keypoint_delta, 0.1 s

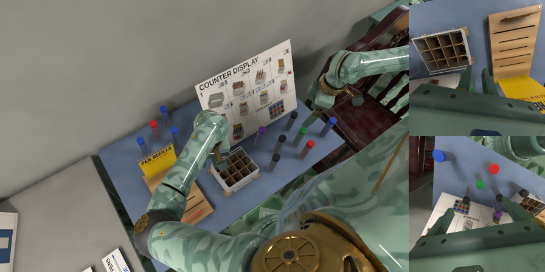R 343 688 504, -13 99 5, -37 0 -93, 110. L 3 756 344, -2 100 -4, -98 -3 -18, 24. Base. Camera 893, -1 86 51, 100 2 0

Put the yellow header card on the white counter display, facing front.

R500500500 L455477505494500506495501482 B500500500
